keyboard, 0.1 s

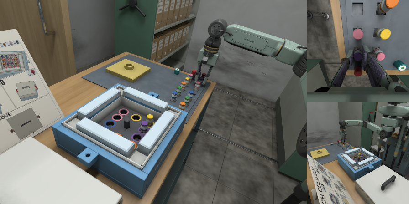R 291 413 799, 0 100 0, -88 0 48, 22. Base. Camera 1260, 8 58 81, 99 -13 0

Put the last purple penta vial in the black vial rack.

> f1 x8
